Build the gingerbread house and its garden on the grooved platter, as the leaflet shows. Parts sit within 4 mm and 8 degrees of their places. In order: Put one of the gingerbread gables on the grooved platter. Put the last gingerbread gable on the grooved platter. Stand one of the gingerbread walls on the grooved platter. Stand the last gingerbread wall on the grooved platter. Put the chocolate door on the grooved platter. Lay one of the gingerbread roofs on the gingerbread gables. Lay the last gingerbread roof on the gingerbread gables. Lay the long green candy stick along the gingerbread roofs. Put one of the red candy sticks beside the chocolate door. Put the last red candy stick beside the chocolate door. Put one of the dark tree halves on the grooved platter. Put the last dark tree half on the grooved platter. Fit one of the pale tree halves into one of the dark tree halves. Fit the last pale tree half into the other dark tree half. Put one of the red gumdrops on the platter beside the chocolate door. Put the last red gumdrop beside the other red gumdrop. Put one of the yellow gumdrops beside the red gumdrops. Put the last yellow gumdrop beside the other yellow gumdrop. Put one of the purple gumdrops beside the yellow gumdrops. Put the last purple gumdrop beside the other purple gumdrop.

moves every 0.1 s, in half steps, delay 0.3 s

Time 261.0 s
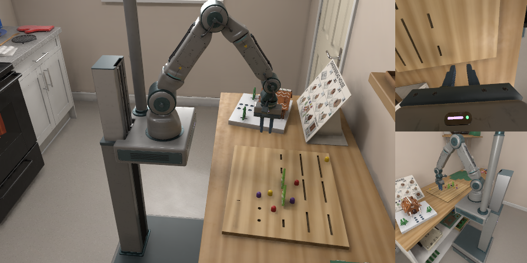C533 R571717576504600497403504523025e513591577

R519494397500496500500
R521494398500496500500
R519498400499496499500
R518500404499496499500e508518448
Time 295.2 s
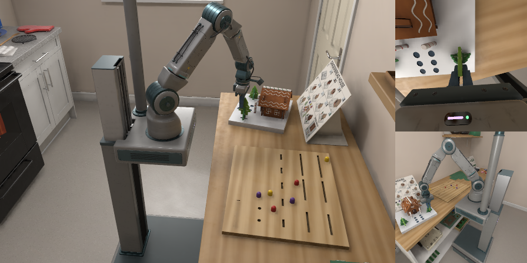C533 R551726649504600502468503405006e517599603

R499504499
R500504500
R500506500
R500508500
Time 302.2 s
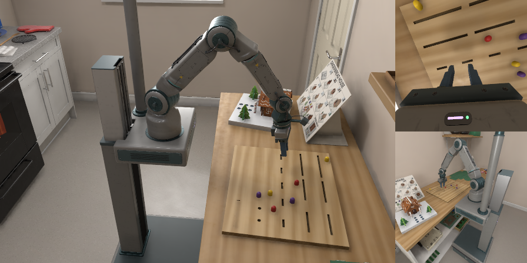C533 R588725547522598496469503405032e519599552

R526528427
R517542452
R507552476499500499500
R500552494
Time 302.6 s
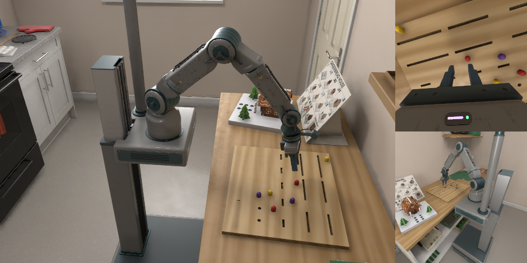C533 R595728527525597495468504405032e521605540

R497544503
R499530501
R499516501
R501506501
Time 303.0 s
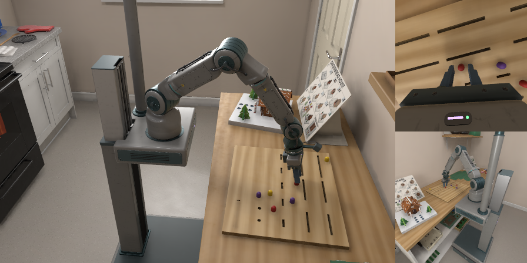C533 R596738523526597495469503405032e526612536

hold
R500500500
hold
R500500500500500500497
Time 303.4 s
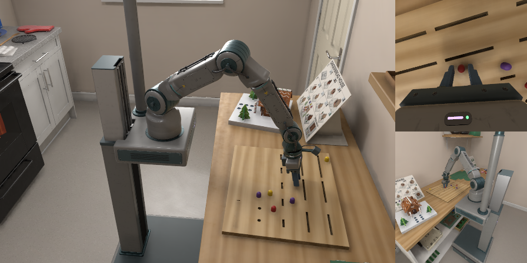C533 R596741523526596495469503405032e528614536

R499502499
R499504499500500500497
R499504499
R500504500501500499497
hold
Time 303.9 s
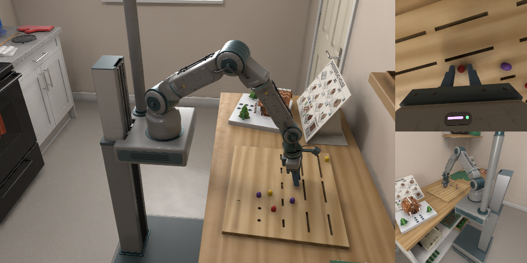C533 R596741523526596495469503405026e528614536

R500500500500500500497
hold
R500498500500500500497
hold
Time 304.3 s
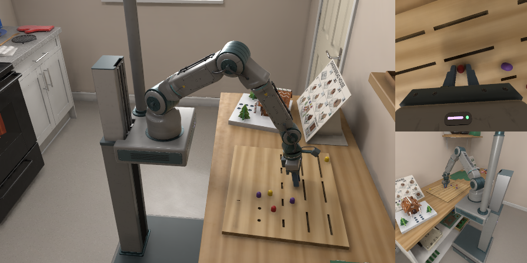C533 R596742523526596495469504405020e528615536

R500500500500500500497
hold
hold
hold
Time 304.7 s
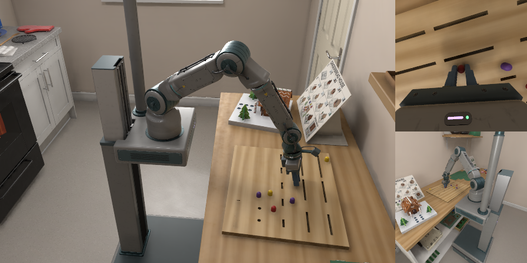C533 R596742523526596495469504405018e528615536

R499492499
R497484500
R499468501
R499456501
R496450510
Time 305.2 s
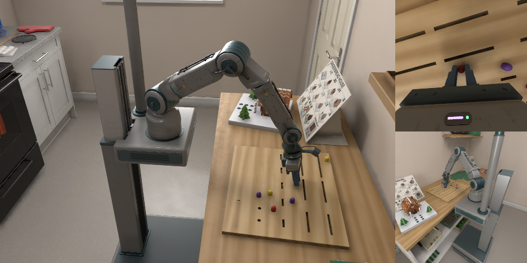C533 R596741523526596495469504405018e528615536

R490452524
R482464551
R477476576
R474484593e492466558
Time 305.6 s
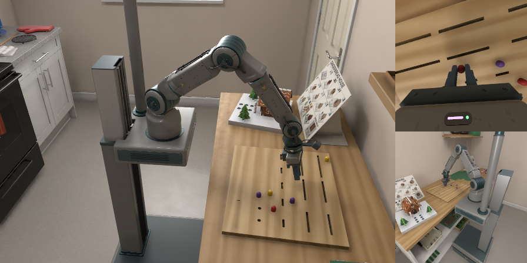C533 R595733524526596495469504405018e524609537

R474486599
R468488599
R465488599
R466488600
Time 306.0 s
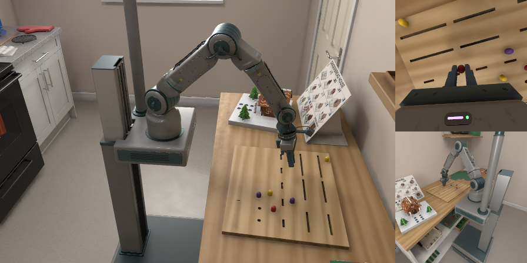C533 R591727538526596495469504405018e521602547

R468488599
R468486596
R468484593
R466482594
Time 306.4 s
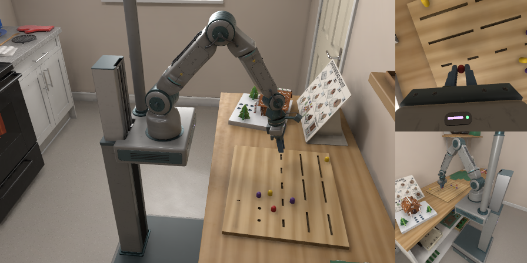C533 R584725558526596495469504405018e518596561

R464484597
R464486600
R465488599e475490549
R465488596
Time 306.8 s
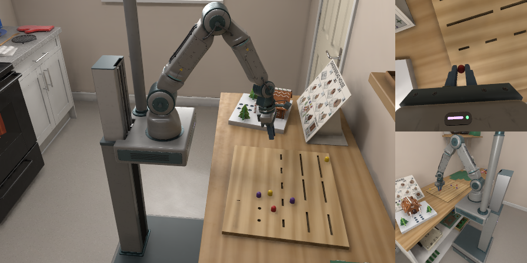C533 R577722578526596495468504405018e514591575

R466486594
R468486596
R471486596
R469488592
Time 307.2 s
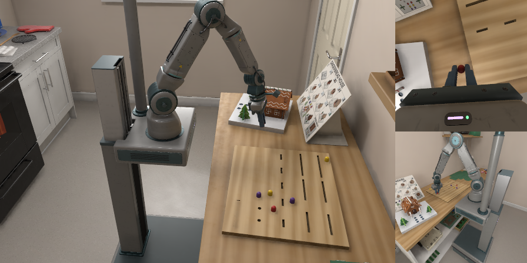C533 R569719598526596495468504405018e508589586

R468490590
R471490593
R476490599
R489492600
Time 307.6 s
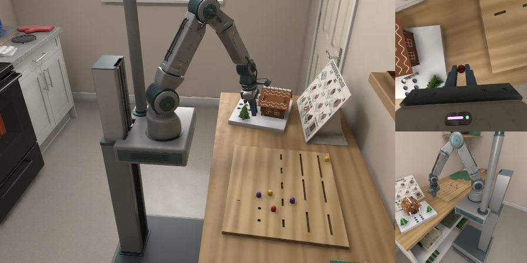C533 R562716618526596495469504405018e503588595

R499496599
R509498598
R516500596
R527504596e532538544
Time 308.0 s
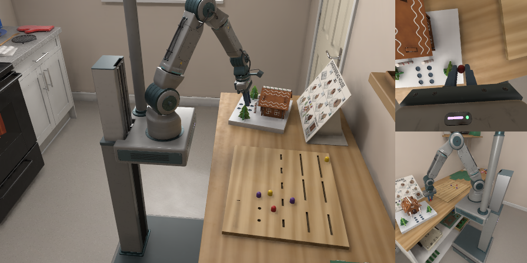C533 R557714638526596495468504405018e501590604

R534506595
R536514591
R530524582
R525546565
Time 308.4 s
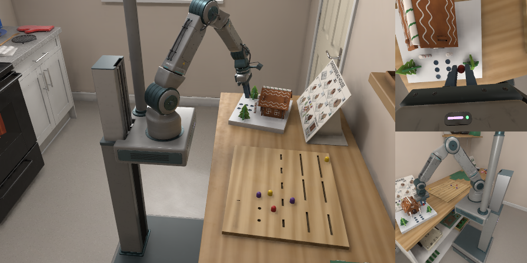C533 R560714658526596495469503405018e505596614

R519564548
R515572530
R511564517
R507552504
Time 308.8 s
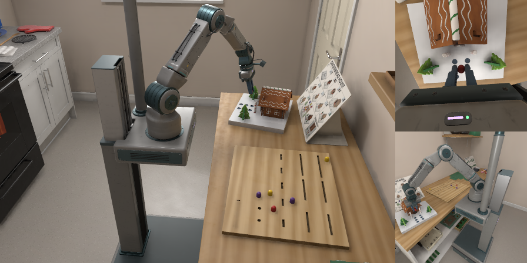C533 R567720675526596495468503405018e511607624

R504540499
R501530499
R500518500
R499508501
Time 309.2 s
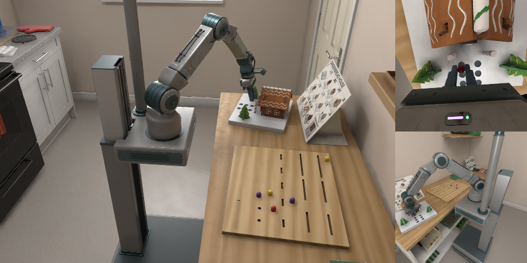C533 R569733679526596495468503405018e516617631

hold
R500500500
hold
hold
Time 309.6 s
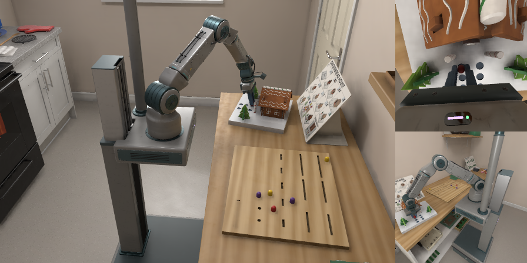C533 R569737679526596495469504405018e516620633

R500500497
hold
R500502497
R499504499
R499506499
R499506501
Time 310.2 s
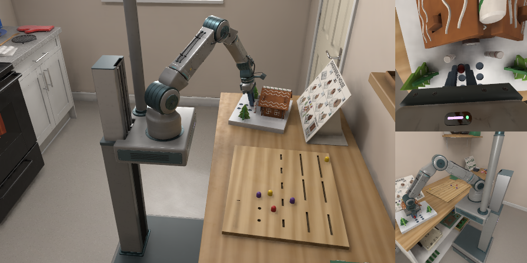C533 R569738679526596495469504405018e516620633

hold
R499504501
R500504500
R500504500
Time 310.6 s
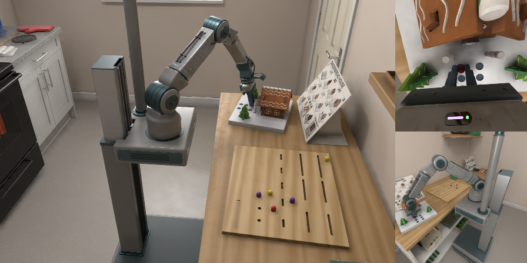C533 R569739679526596495469504405018e517620633

R500504500
R500506500
R500500500
hold
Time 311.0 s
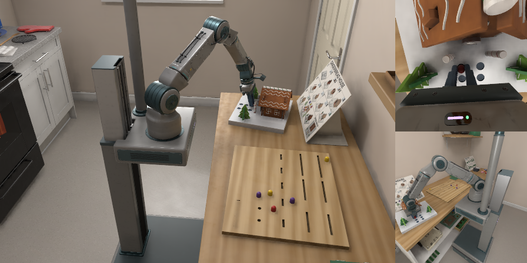C533 R569740679526596495469504405018e517621633

hold
hold
hold
hold
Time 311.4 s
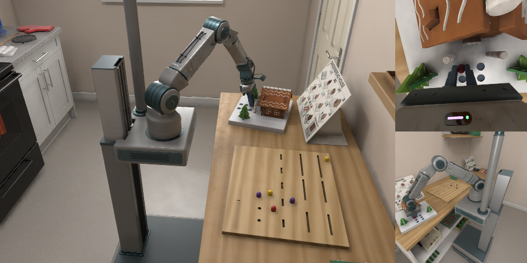C533 R569740679526596495469504405018e517621633

hold
hold
R501500499
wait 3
R500502500
hold
R500504500
R500504500
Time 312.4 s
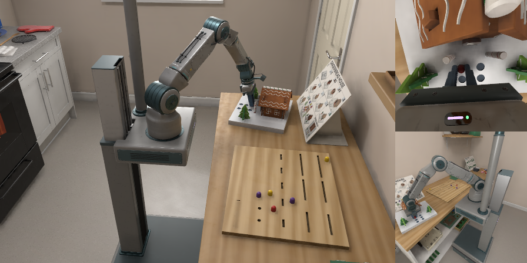C533 R569740679526596495469504405018e517621633

R501504501
R500504500
R500500500
hold
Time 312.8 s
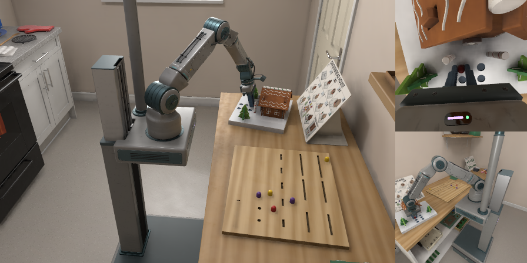C533 R569741679526596495469504405018e517621634

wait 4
R500500500500500500514
hold
hold
hold
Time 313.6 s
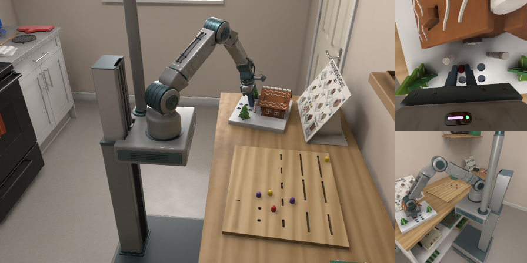C533 R569741679526596495469504405018e517622634

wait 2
R499492499
R499482499
R499468499
R499456499
R499442499
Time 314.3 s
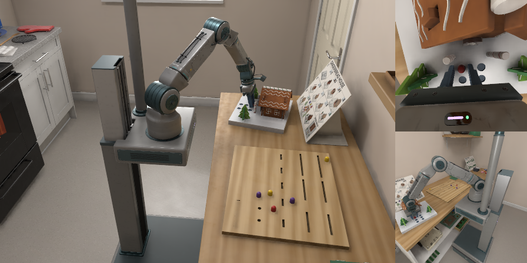C533 R569740679526596495469504405032e517621634

R496434493
R490426476
R483424457
R475440438
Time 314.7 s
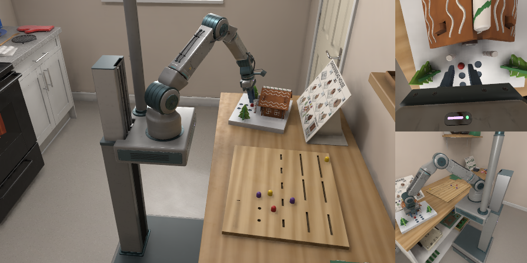C533 R569732679526596495469504405032e515616631

R468464422
R466484411
R463490405
R464492403
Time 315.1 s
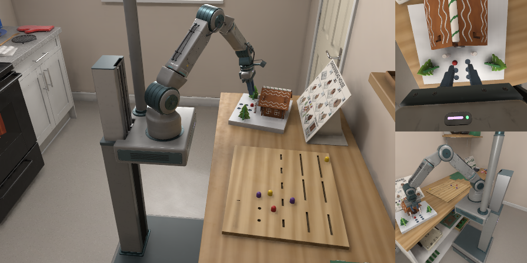C533 R566717671526596495469504405032e509604622

R468494405
R480498402
R488504399
R498508395
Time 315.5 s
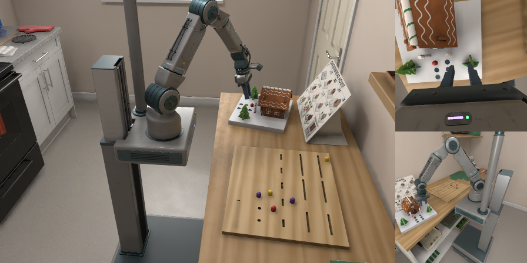C533 R559714652526596495469504405032e503594612

R503512397
R504508395
R504504395
R504502395
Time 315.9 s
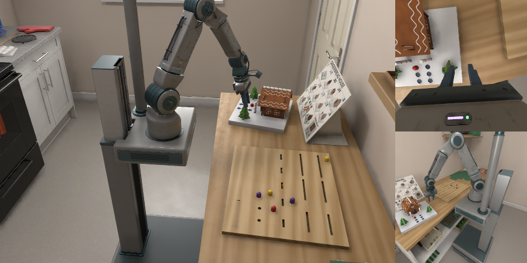C533 R556715631526596495469504405032e499588602

R504504395
R504504395
R505504397
R505508397
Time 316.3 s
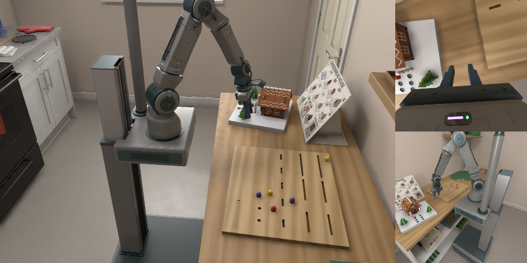C533 R557716610526596495469504405032e499585593

R505512397
R503514394
R504512393
R507510393
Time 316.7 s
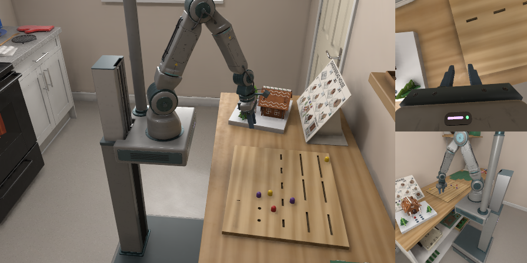C533 R558717588526596495469504405032e500584583

R510510395
R508508400
R507506404e502510428
R505506402
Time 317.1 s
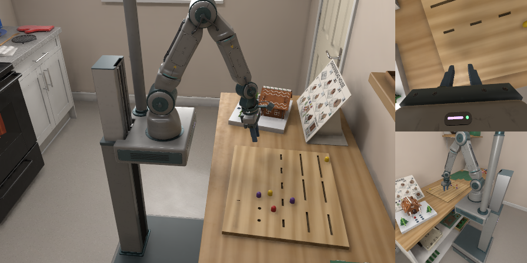C533 R560720566526596495469504405032e503585571

R505510400
R507510395
R508508394
R508506394
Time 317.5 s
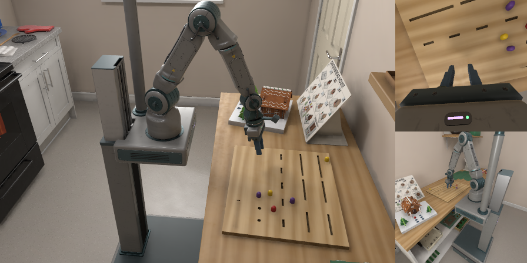C533 R561722546526596495469504405032e504588556

R508506397
R508508397
R508510397
R510512395e485536431
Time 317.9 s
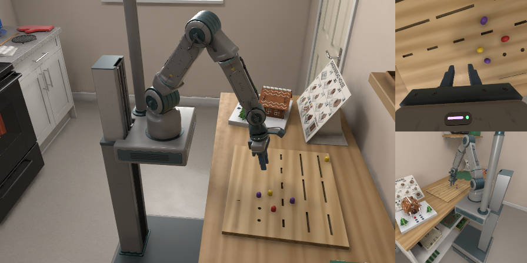C533 R563724524526596495469504405032e503592540

R512514398
R511522408499502499500
R508530425
R503542452
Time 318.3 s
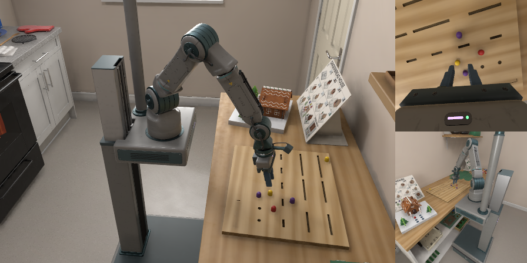C533 R565726503526596495469504405032e500599525

R502550473
R501550493
R500542500499500501500
R500528503
